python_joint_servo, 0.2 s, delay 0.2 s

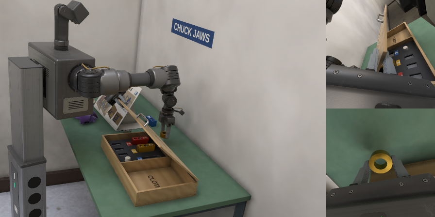R joints 94 11 -123 73 -60 13 -13, 601 -162 73, 0 0 -100, -23 -97 0, 53. L joints 71 33 -99 128 -2 -7 -163, 364 -72 254, -3 -98 -18, -66 16 -73, 14. Torso joints 827. Base. Camera -556 -1457 880, 61 71 -35, 78 -62 12
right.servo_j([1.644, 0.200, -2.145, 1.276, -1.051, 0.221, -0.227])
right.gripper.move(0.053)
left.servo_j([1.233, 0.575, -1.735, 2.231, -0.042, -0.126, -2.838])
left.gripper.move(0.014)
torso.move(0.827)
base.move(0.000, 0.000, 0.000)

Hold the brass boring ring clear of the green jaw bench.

right.servo_j([1.775, 0.270, -2.086, 1.442, -1.137, 0.220, -0.165])
right.gripper.move(0.043)
left.servo_j([1.233, 0.576, -1.735, 2.231, -0.041, -0.126, -2.838])
left.gripper.move(0.013)
